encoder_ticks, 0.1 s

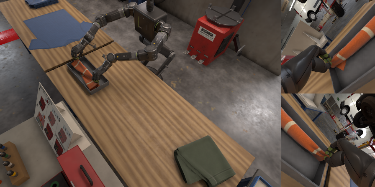R joints 79 25 -72 70 30 -57 40, 730 -153 85, 31 -15 -94, 94 19 28, 5, tips 16 39 123, 21 59 125, 4 58 125, -12 54 122, -28 56 109. L joints 96 29 -103 73 41 -47 60, 724 176 83, 31 15 -94, -95 14 -29, 1, tips 16 -43 122, 21 -59 125, 4 -58 124, -12 -53 122, -28 -56 109. Torso joints 230. Base. Camera 1051 1012 1095, -42 -42 -81, -76 65 6
2945,2334,1234,2850,2392,1403,2499,5,16,39,123,21,59,125,4,58,125,-12,54,122,-28,56,109,3145,2380,872,2878,2518,1515,2727,1,16,-43,122,21,-59,125,4,-58,124,-12,-53,122,-28,-56,109,230,0,0,2048

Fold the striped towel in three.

2934,2346,1225,2883,2376,1389,2502,0,17,49,119,20,51,122,4,56,124,-12,54,122,-28,55,109,3141,2386,862,2909,2494,1495,2731,0,16,-51,119,20,-51,123,4,-58,123,-12,-53,122,-28,-56,109,230,0,0,2048
